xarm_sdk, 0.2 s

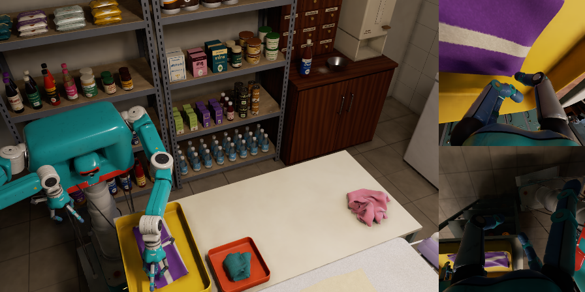R 303 -158 154, 0 0 -100, -53 85 0, 36, tips 0 -25 123, 92 0 112, 0 24 123, -96 0 109. L 680 70 50, 34 -17 -92, 47 88 1, 17, tips 0 15 123, -14 0 99, 0 -15 124, -96 0 108. Base. Camera 1453 -70 1307, -67 37 -64, 50 87 -2
right.set_servo_cartesian([302.8, -157.6, 153.9, 179.9, 0.0, -148.1])
right.set_gripper_position(244)
right.move_thumb(0.0, -25.3, 123.3)
right.move_index(92.2, 0.0, 112.1)
right.move_middle(0.0, 24.3, 123.2)
right.move_ring(-96.3, 0.0, 108.5)
left.set_servo_cartesian([680.0, 69.6, 50.1, 179.6, 22.4, 151.8])
left.set_gripper_position(111)
left.move_thumb(0.0, 15.3, 123.3)
left.move_index(-13.8, 0.0, 98.6)
left.move_middle(0.0, -14.6, 123.7)
left.move_ring(-95.7, 0.0, 108.5)
base.move(0.0, 0.0, 0.0)

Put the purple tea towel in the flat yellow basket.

right.set_servo_cartesian([302.9, -157.4, 153.7, 180.0, 0.0, -148.1])
right.set_gripper_position(246)
right.move_thumb(0.0, -25.1, 123.0)
right.move_index(95.5, 0.0, 108.9)
right.move_middle(0.0, 25.1, 123.0)
right.move_ring(-95.8, 0.0, 109.1)
left.set_servo_cartesian([670.3, 75.4, 55.2, 180.6, 20.2, 152.6])
left.move_index(-14.0, 0.0, 98.4)
left.move_middle(0.0, -14.5, 123.7)
left.move_ring(-96.0, 0.0, 108.2)
